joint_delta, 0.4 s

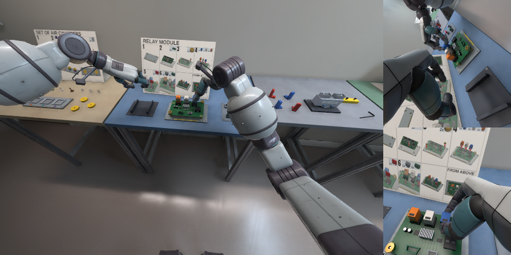R joints 70 18 -30 109 30 -90 60, 776 -1 83, 0 48 -88, 99 -15 -8, 11, tips 21 35 153, 23 77 154, 9 55 79. L joints 104 65 -70 101 108 -52 -74, 780 285 135, 49 -6 -87, 2 100 -6, 17, tips 25 -32 133, 25 -85 135, 9 -54 92. Torso joints 388. Base. Camera 227 3 494, 64 2 -77, 4 -100 0

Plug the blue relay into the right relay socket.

R502502496490507498488489t503529491i505473490m500500501 L500499500499500500500501t500500500i500500500m500500500 B500500500
